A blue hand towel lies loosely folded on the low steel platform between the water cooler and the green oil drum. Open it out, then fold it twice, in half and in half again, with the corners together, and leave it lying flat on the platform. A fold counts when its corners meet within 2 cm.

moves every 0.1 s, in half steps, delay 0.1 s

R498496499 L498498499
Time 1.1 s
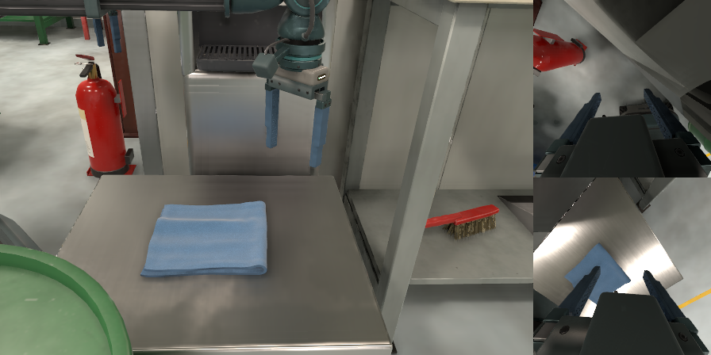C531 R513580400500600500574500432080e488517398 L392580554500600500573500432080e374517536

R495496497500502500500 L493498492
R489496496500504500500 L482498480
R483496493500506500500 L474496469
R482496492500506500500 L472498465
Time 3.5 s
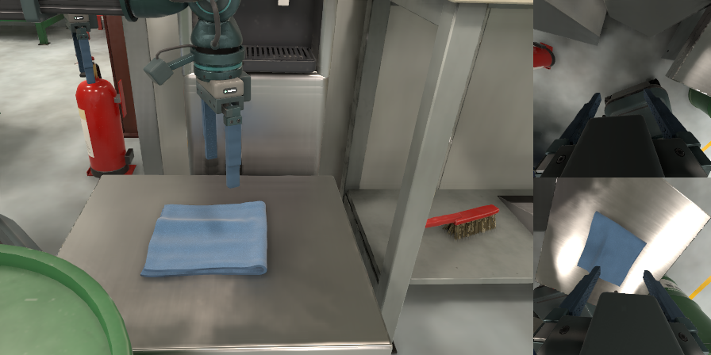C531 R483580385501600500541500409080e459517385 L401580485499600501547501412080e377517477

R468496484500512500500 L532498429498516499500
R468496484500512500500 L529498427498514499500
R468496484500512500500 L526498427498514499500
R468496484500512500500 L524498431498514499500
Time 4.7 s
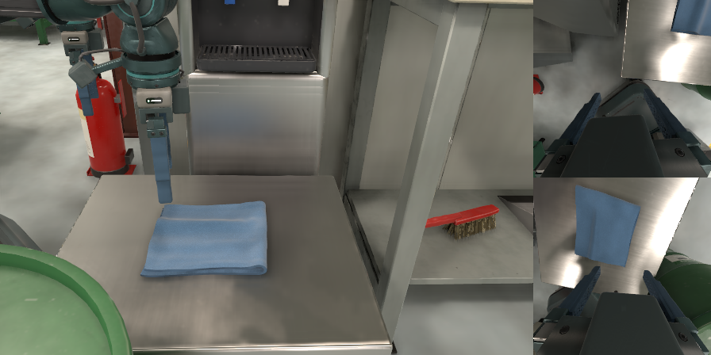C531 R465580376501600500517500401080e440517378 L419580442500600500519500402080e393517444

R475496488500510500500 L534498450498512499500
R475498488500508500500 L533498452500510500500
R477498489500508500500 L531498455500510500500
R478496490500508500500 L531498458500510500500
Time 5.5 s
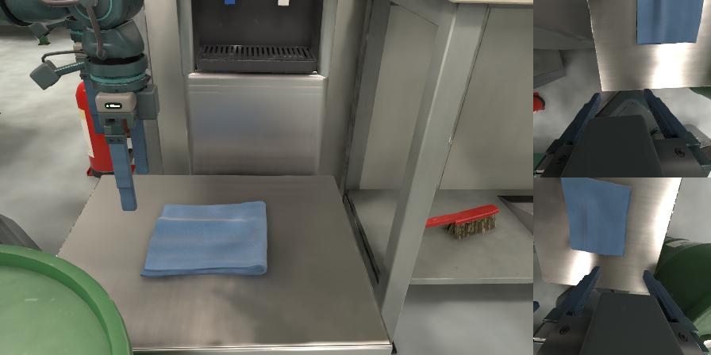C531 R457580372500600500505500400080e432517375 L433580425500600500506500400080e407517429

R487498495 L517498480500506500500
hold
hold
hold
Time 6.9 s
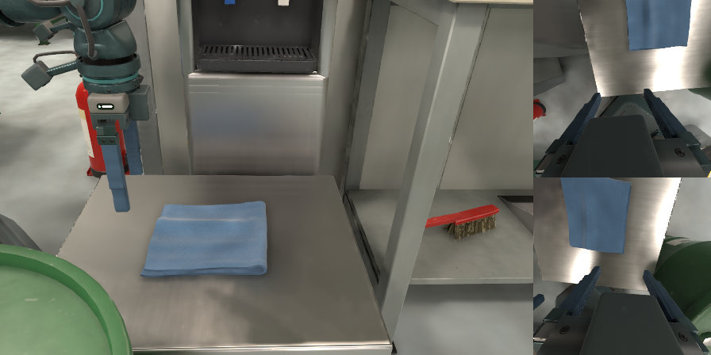C531 R456580372500600500511500401078e431517375 L434580423504600499501499400080e406517428

R504498514500476500465 L495496504496510486500
R503496515500474500500 L498494503495512485500
R503498515501472498500 L498492503495514485500
R504498514501472498500 L498492503495514485500
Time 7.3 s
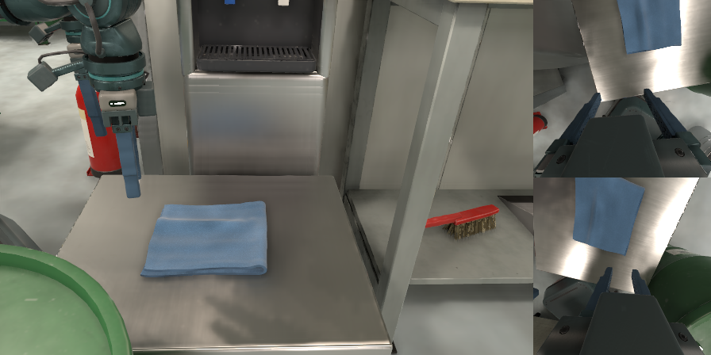C531 R457580375500600500528500404035e432517378 L434579424513599495492496400080e400517431

R503498515498470499500 L495490504494514483500
R503498515498468499500 L495488504492514482500
R502496517500466500500 L495486504492516482500
R504496516500466500500 L497486505494516483500
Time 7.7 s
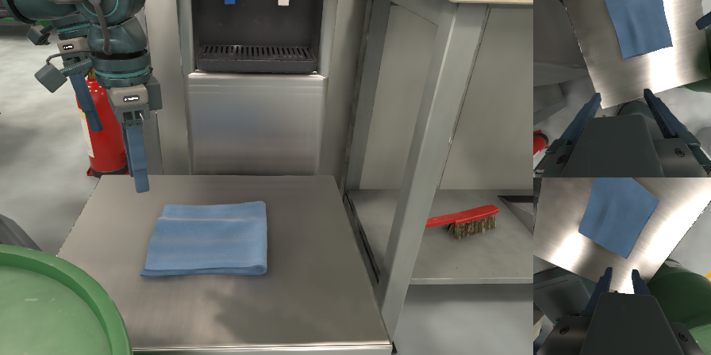C531 R458580378501600500549499413035e433517380 L433577425524596488481493402080e392517435

R503496518500466500500 L495484504495516481500
R503498518500464500500 L495482504493516480500
R503498518500464500500 L495480504493516480500
R506498517500464500500 L495480504492516482500
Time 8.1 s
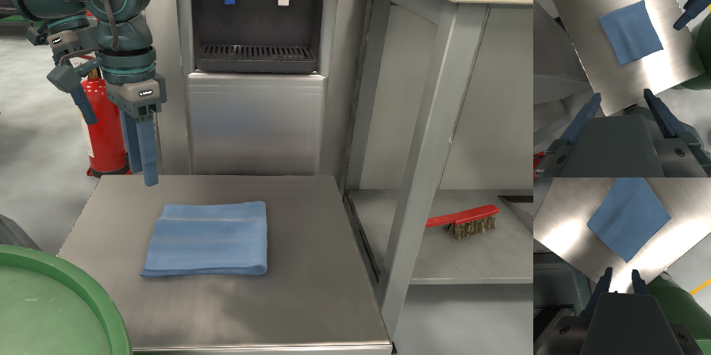C531 R459580382500600500571500430035e434517383 L432574426536591479467492406080e385517440

R503496518500464500500 L495476501492518482500
R503496518501466498500 L495476504493516480500
R502498517501466498500 L494474503493516480500
R503498515500466500500 L494474503493516480500
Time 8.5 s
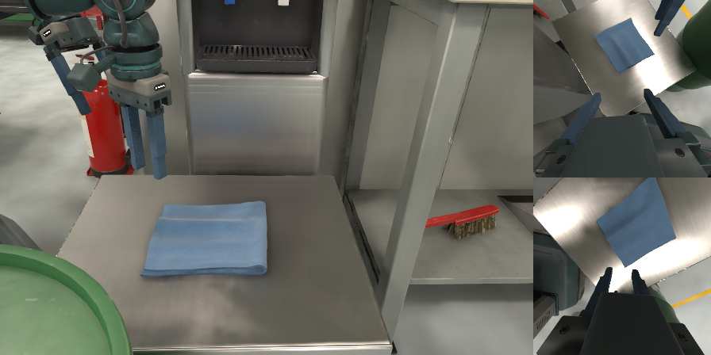C531 R460580385501600500585499448035e434517386 L432570426544585471456492410080e378517445

R503498515500466500500 L495474501494516483500
R504496516500468500500 L495474501494516483500
R504498516500470500500 L494474503494514483500
R503498515500470500500 L494474503494514483500
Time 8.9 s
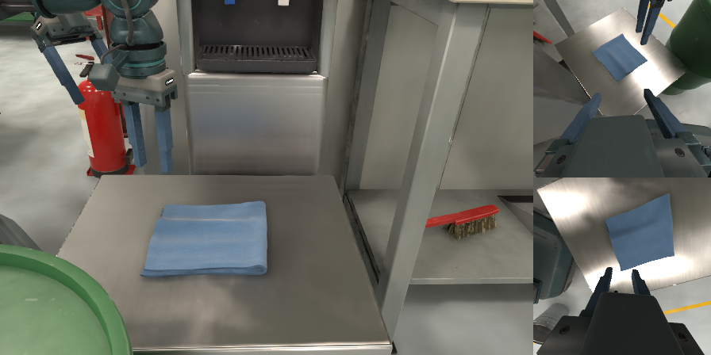C531 R461580389501600500595499470035e436517388 L431565426550577462445494417080e373517449

R503498515500470500500 L494474503495514485500
R504496514500474500500 L495476501494512487500
R502496513500476500500 L496476502494512487500
R501498510500478500500 L496478502495510488500
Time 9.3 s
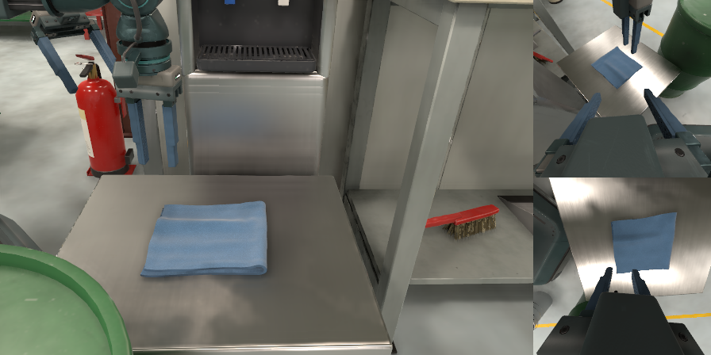C531 R462580391500600500599500490035e437517391 L430561427554570454437497422080e371517454

R501498510501480498500 L496480502497510489500
R501498510501482498500 L496482502497508489500
hold
L497494501
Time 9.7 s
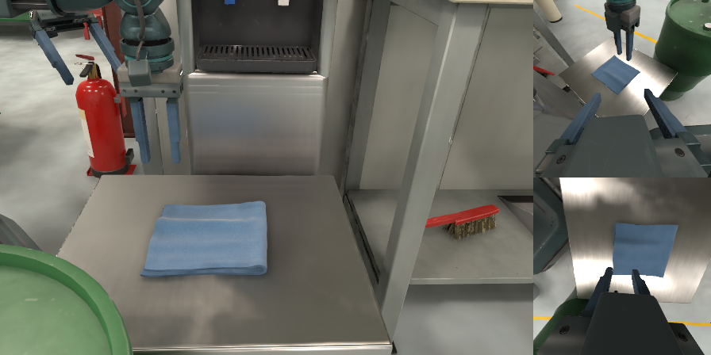C531 R462580393501600501600499503035e437517392 L429557427556564448432500427080e369517456

hold
R500498500500500500500
hold
hold
R497498501
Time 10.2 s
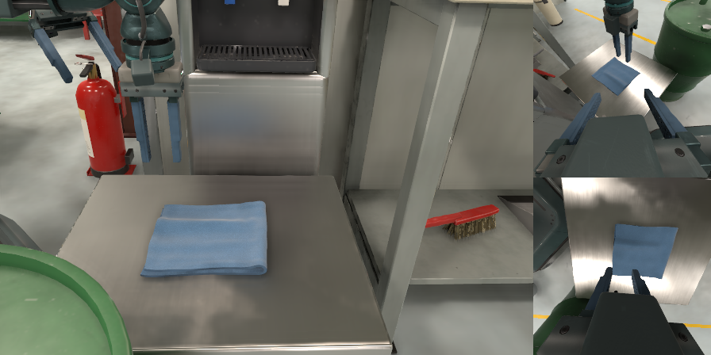C531 R462580394501600501600499504035e437517392 L429557427556564448432500426080e369517456

hold
L497498501
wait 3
R498500499 L500500500
R498510499e503514499 L500510500e502514501
R500526500e502528501 L498526499e500528500
R500540500e502540501 L497540501e500540500
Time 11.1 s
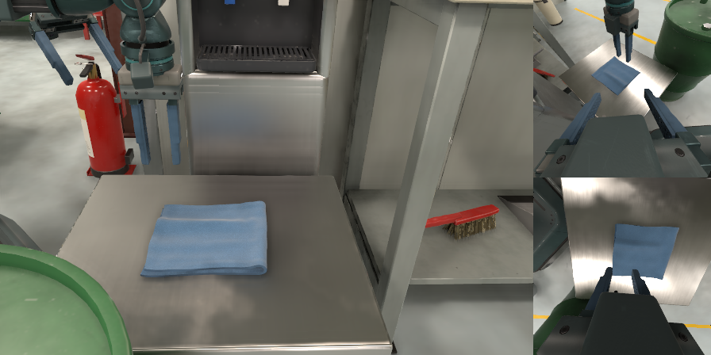C531 R462584393501600501600499504035e437520392 L429561427556564448432500426080e369520456

R499552502e502546501 L497550501e503546499
R497556501e500546500 L499556502e505546499
R497558501e500546500 L500556500e505546499
R500558500e503546499 L498552499e503546499
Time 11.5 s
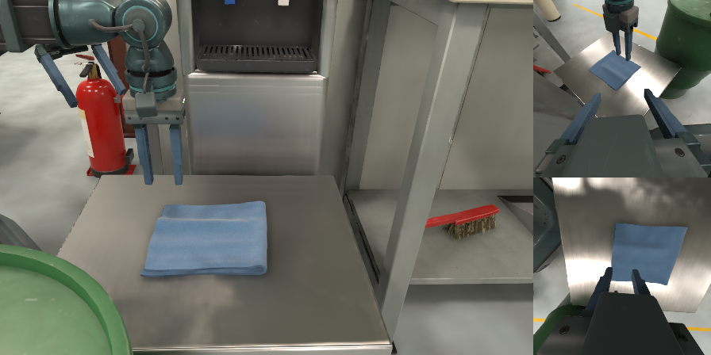C531 R462593394501600501600499504035e437530392 L429571428556566449432500426080e369530456

R500554500e503546499 L498548499e500546500
R500558500e503546499 L498550499e502546501
R498556499e500546500 L500548500e502546501
R498556499e500546500 L500550500e502546501
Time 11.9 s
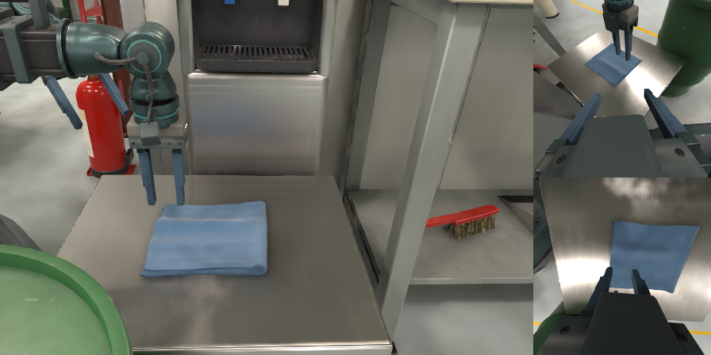C531 R462604393501600501600499504035e437539392 L429582427556566449432500426080e369539456

R498556499e500546500 L499548502e502546501
R499548502e502546501 L497542501e498546503
R499536502e502538501 L497530501e496538502
hold
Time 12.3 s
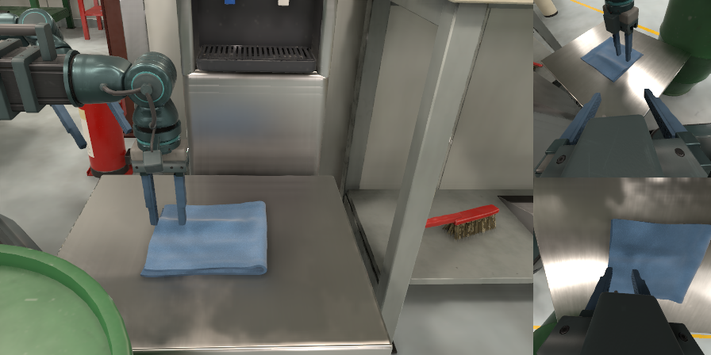C531 R462613394501600501600499504035e437549392 L429590427556564448432500427080e369549456

hold
hold
R500502500 L500502500
R500516500e503518499 L500516500e502518501
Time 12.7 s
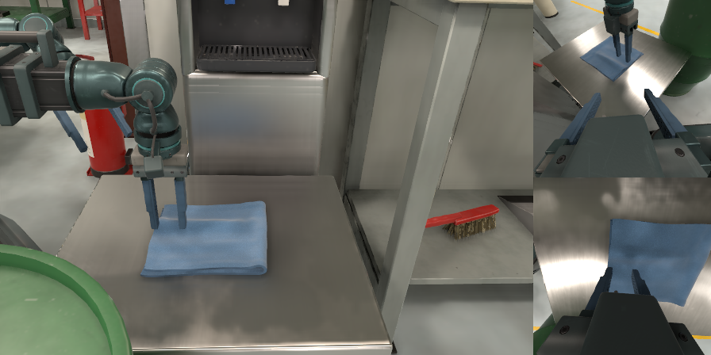C531 R462613394501600501600499504035e437550392 L429590427556564448432500426080e369550456

R500530500e502532501 L500530500e500532500
R498534499e500536500 L498534499e500536500
R498526499e500528500 L498526499e500528500
hold
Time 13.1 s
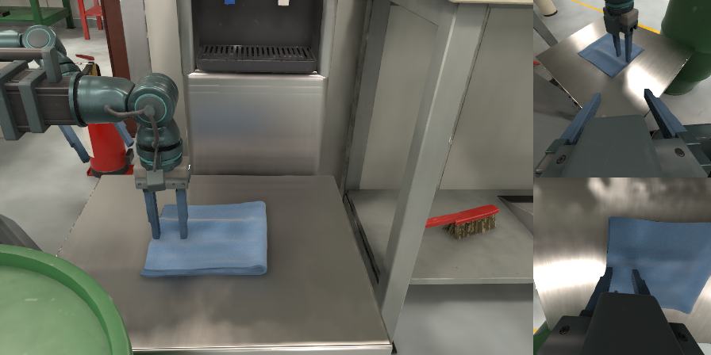C531 R462619393501600501600499504035e437556392 L429596427557564448432500426080e369556456

hold
hold
hold
hold
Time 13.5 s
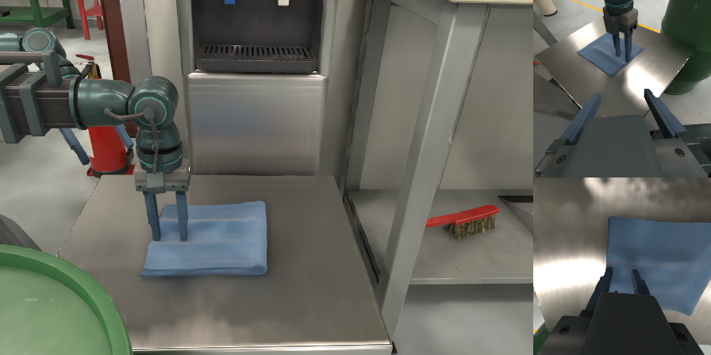C531 R462619393501600501600499504035e437556392 L429596427557564448432500426080e369556456

R500500500 L502498501
hold
hold
R500500500500500500495
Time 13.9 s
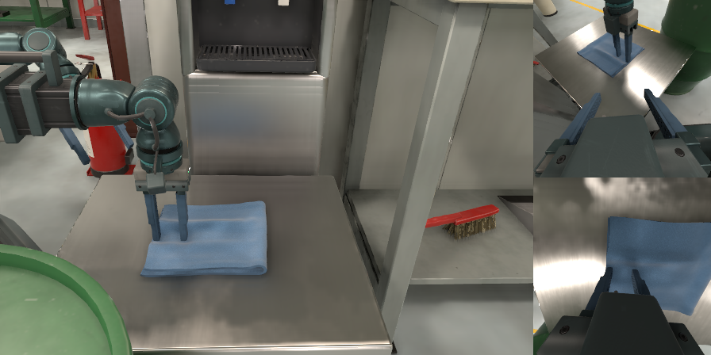C531 R462619393501600501600499504035e437556392 L429596427557564448432500427080e369556456

hold
R500500500500500500493
R500500500500500500504
R500500500500500500504
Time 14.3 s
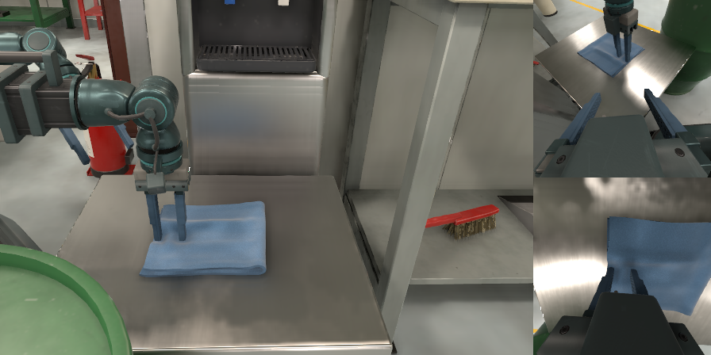C531 R462619393501600501600499504029e437556392 L429596427557564448432500426080e369556456

hold
hold
hold
hold
